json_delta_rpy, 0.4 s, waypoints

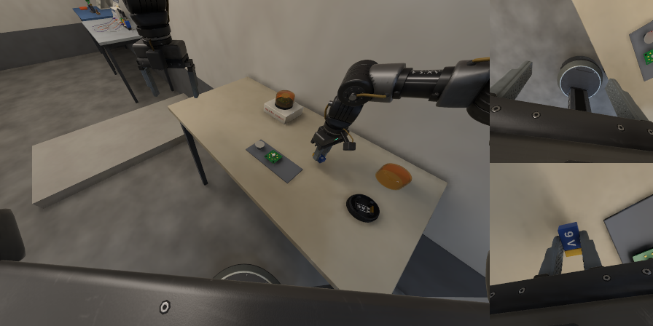R 566 -254 63, 0 0 -100, -48 88 0, 25. L 572 240 296, 0 0 -100, 0 -100 0, 110. Camera 127 5 535, 63 4 -78, 7 -100 0

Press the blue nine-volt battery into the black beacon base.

{"right": {"position": {"x": -8.4, "y": -5.5, "z": 21.8}, "rotation": {"roll": 0.0, "pitch": 0.0, "yaw": -8.0}, "grip": 0.00}, "left": {"position": {"x": -0.4, "y": 0.3, "z": 0.2}}}
